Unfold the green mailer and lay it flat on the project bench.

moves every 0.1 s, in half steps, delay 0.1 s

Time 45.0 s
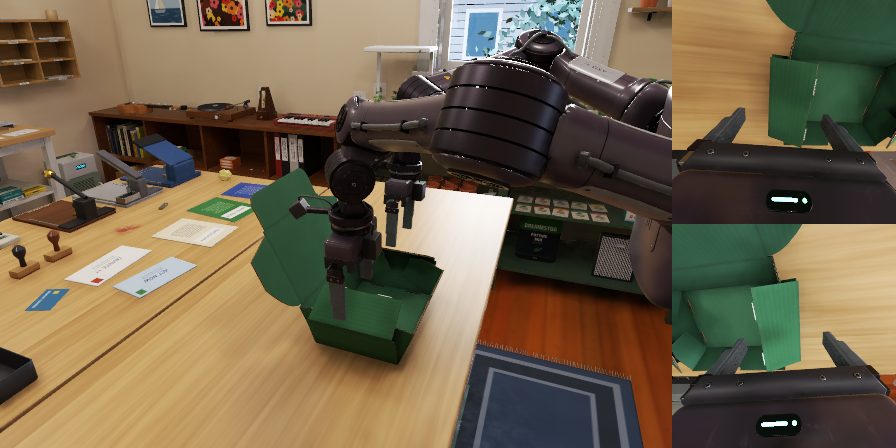C524 R533607475497600495540506591110e604519502 L507606415503600505540494591110e536520346

R502534501 L502536497494500503500
R507530504 L499530490e499504509
R507520504 L501520491
R505510503
L501502498
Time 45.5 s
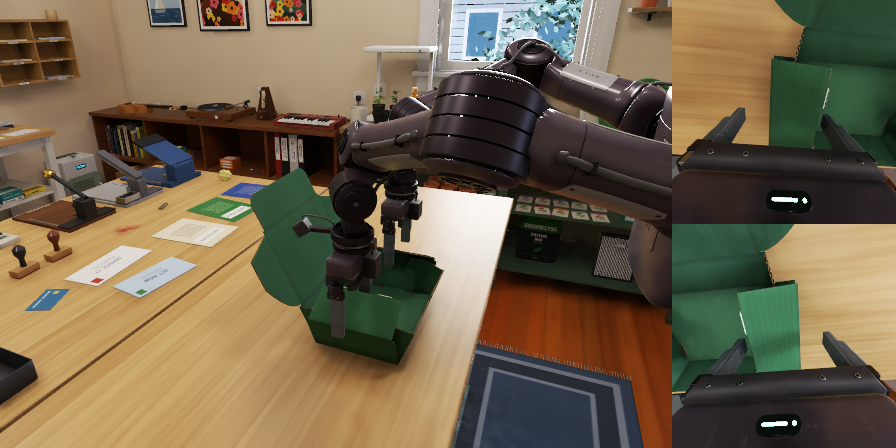C524 R533616475499600500541500591110e600523500 L506615415500600499540501592110e535523350

hold
hold
R505502503 L500502496
R507502508 L499504490
R508504514 L497504485
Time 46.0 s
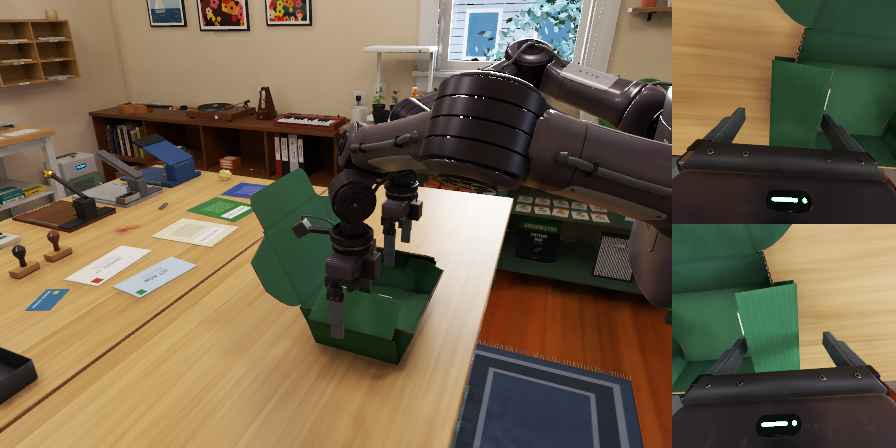C524 R533616476499600500541501591110e600523500 L506615414500600499540500591110e535523350

R510504515 L495504481
R512506516 L493504480
R512506519 L494504478
R511504520 L492504477
R509504524e506492501 L492504474
